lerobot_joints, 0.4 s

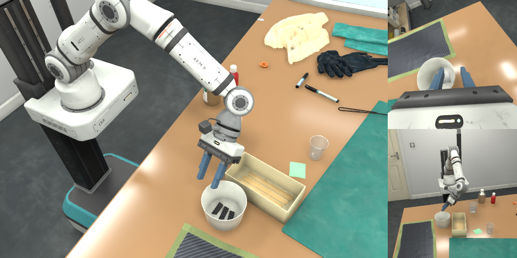R joints 0 44 84 -45 66 -49, 665 -144 114, -7 -65 -76, -96 25 -12, 40. Torso joints 530. Camera 909 -559 832, -37 57 -73, 87 49 -7
{"j1.pos": 0.0, "j2.pos": 44.2, "j3.pos": 83.7, "j4.pos": -45.1, "j5.pos": 66.0, "j6.pos": -48.9, "grip.pos": 36, "t1.pos": 530.0}

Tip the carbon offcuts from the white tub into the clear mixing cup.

{"j1.pos": 1.0, "j2.pos": 47.4, "j3.pos": 84.2, "j4.pos": -46.8, "j5.pos": 62.7, "j6.pos": -46.5, "grip.pos": 36, "t1.pos": 530.0}
